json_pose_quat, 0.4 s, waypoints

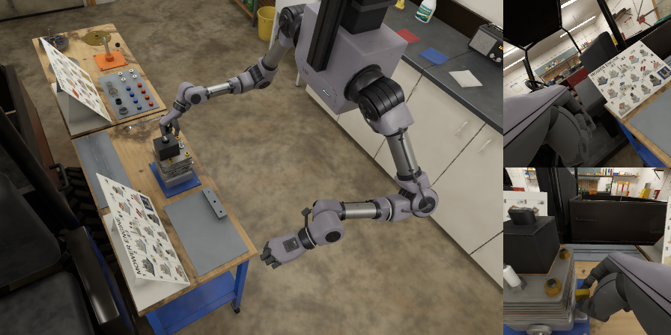R 503 -335 110, 8 52 -85, 97 -25 -6, 2, tips 15 34 124, 21 58 126, 5 44 70, -11 41 62, -27 38 56. L 435 359 246, 32 -14 -94, -94 9 -34, 0, tips 21 -44 80, 20 -47 125, 5 -44 74, -11 -40 66, -27 -37 60. Base. Camera 766 691 1256, -35 -51 -78, -88 47 9
{"right": {"position": [0.503, -0.335, 0.110], "rotation": [0.191, -0.765, -0.582, -0.199], "gripper": 0.002, "thumb": [0.015, 0.034, 0.124], "index": [0.021, 0.058, 0.126], "middle": [0.005, 0.044, 0.070], "ring": [-0.011, 0.041, 0.062], "little": [-0.027, 0.038, 0.056]}, "left": {"position": [0.435, 0.359, 0.246], "rotation": [0.075, -0.653, 0.736, -0.163], "gripper": 0.000, "thumb": [0.021, -0.044, 0.080], "index": [0.020, -0.047, 0.125], "middle": [0.005, -0.044, 0.074], "ring": [-0.011, -0.040, 0.066], "little": [-0.027, -0.037, 0.060]}, "base": [0.000, 0.000, 0.000]}

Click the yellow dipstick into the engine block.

{"right": {"position": [0.503, -0.335, 0.111], "rotation": [0.188, -0.774, -0.571, -0.201], "gripper": 0.000, "thumb": [0.016, 0.044, 0.121], "index": [0.020, 0.048, 0.122], "middle": [0.005, 0.044, 0.066], "ring": [-0.011, 0.041, 0.058], "little": [-0.027, 0.039, 0.054]}, "left": {"thumb": [0.021, -0.045, 0.081], "index": [0.021, -0.047, 0.125]}}
